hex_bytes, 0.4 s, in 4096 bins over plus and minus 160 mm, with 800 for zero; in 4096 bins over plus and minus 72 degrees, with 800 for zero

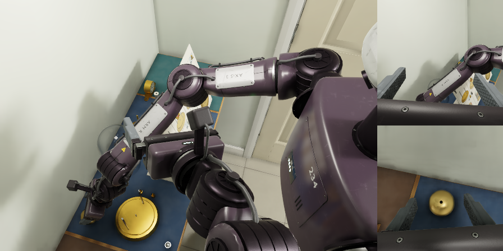R -334 942 326, -56 83 -1, -2 0 100, 75. L -47 425 301, -40 36 84, 91 27 31, 110. Base. Camera 1017, 0 82 57, 100 0 0

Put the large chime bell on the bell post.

7988128D180080080050F800800800800800800000800800800
